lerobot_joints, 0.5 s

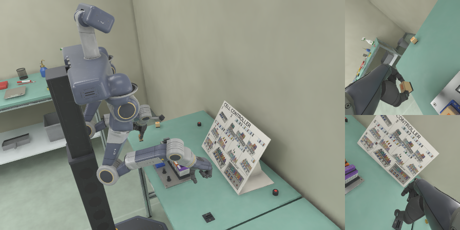R joints -1 -17 38 122 32 -79 -36, 329 -319 143, 0 0 -100, 100 9 0, 26, tips 15 19 124, 15 75 126, 6 43 74, -10 40 66, -21 39 60. L joints 26 -29 -42 115 -57 -104 79, 213 219 92, -25 5 -97, -20 -98 0, 12, tips 15 -29 124, 16 -66 125, 6 -45 63, -10 -41 57, -22 -41 51. Torso joints 680. Base. Camera -68 -1171 986, 29 82 -49, 92 -38 -9
{"right_j1.pos": -1.0, "right_j2.pos": -16.5, "right_j3.pos": 37.5, "right_j4.pos": 122.0, "right_j5.pos": 32.3, "right_j6.pos": -78.5, "right_j7.pos": -35.7, "right_grip.pos": 27, "right_thumb_x.pos": 14.7, "right_thumb_y.pos": 18.7, "right_thumb_z.pos": 124.4, "right_index_x.pos": 15.2, "right_index_y.pos": 75.5, "right_index_z.pos": 125.7, "right_middle_x.pos": 5.8, "right_middle_y.pos": 43.1, "right_middle_z.pos": 73.8, "right_ring_x.pos": -9.9, "right_ring_y.pos": 39.9, "right_ring_z.pos": 66.1, "right_little_x.pos": -21.2, "right_little_y.pos": 38.9, "right_little_z.pos": 59.7, "left_j1.pos": 26.3, "left_j2.pos": -28.6, "left_j3.pos": -42.0, "left_j4.pos": 114.6, "left_j5.pos": -56.9, "left_j6.pos": -103.7, "left_j7.pos": 79.3, "left_grip.pos": 12, "left_thumb_x.pos": 15.2, "left_thumb_y.pos": -28.7, "left_thumb_z.pos": 123.5, "left_index_x.pos": 16.4, "left_index_y.pos": -65.9, "left_index_z.pos": 124.6, "left_middle_x.pos": 6.5, "left_middle_y.pos": -44.7, "left_middle_z.pos": 62.9, "left_ring_x.pos": -10.2, "left_ring_y.pos": -41.5, "left_ring_z.pos": 56.6, "left_little_x.pos": -21.6, "left_little_y.pos": -41.2, "left_little_z.pos": 51.0, "t1.pos": 680.1, "forward.pos": 0.0, "left.pos": 0.0, "turn_left.pos": 0.0}

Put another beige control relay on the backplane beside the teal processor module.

{"right_j1.pos": -1.0, "right_j2.pos": -16.5, "right_j3.pos": 37.5, "right_j4.pos": 121.9, "right_j5.pos": 32.3, "right_j6.pos": -78.4, "right_j7.pos": -35.7, "right_grip.pos": 27, "right_thumb_x.pos": 14.8, "right_thumb_y.pos": 19.0, "right_thumb_z.pos": 124.7, "right_index_x.pos": 15.1, "right_index_y.pos": 75.0, "right_index_z.pos": 125.8, "right_middle_x.pos": 5.7, "right_middle_y.pos": 43.3, "right_middle_z.pos": 74.1, "right_ring_x.pos": -9.9, "right_ring_y.pos": 39.8, "right_ring_z.pos": 66.0, "right_little_x.pos": -21.0, "right_little_y.pos": 38.8, "right_little_z.pos": 59.8, "left_j1.pos": 14.3, "left_j2.pos": -31.6, "left_j3.pos": -53.1, "left_j4.pos": 118.0, "left_j5.pos": -64.8, "left_j6.pos": -97.0, "left_j7.pos": 63.3, "left_grip.pos": 0, "left_thumb_x.pos": 18.2, "left_thumb_y.pos": -46.7, "left_thumb_z.pos": 117.5, "left_index_x.pos": 18.2, "left_index_y.pos": -48.3, "left_index_z.pos": 118.8, "left_middle_x.pos": 6.5, "left_middle_y.pos": -44.8, "left_middle_z.pos": 62.6, "left_ring_x.pos": -10.1, "left_ring_y.pos": -43.4, "left_ring_z.pos": 55.7, "left_little_x.pos": -21.4, "left_little_y.pos": -41.7, "left_little_z.pos": 50.9, "t1.pos": 680.3, "forward.pos": 0.0, "left.pos": 0.0, "turn_left.pos": 0.0}
